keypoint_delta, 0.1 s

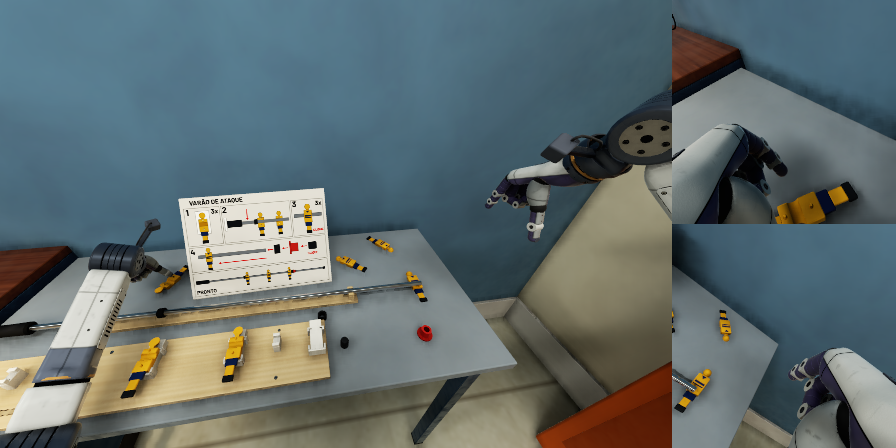R 354 252 382, 0 100 0, -13 0 99, 72, tips 15 -12 123, 15 106 124, 6 44 75, -10 40 66, -21 39 60. L -538 509 479, 14 90 42, 95 0 -32, 31, tips 15 -15 125, 15 -78 126, 7 -43 74, -10 -40 66, -21 -39 59. Base. Camera 574, 0 57 82, 100 0 0

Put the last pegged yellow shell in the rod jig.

R500500500500500504501500495t500500500i500500500m500500500r500500500l500500500 L501507502495501502503501498t500499500m500500500r500500499l500500499 B500500500
